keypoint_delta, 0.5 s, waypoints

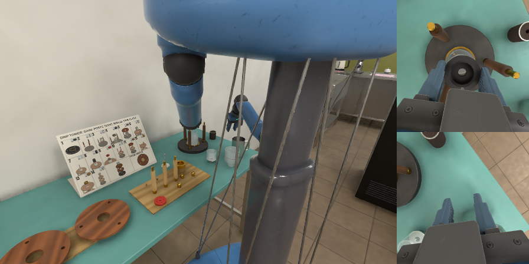R 219 516 1208, -12 93 36, 95 0 31, 37. L -30 507 1234, -3 94 34, 100 0 8, 57. Base. Camera 662, 0 41 91, 100 -1 0

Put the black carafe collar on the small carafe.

R500500500 L499513500493500499512500503 B500500500
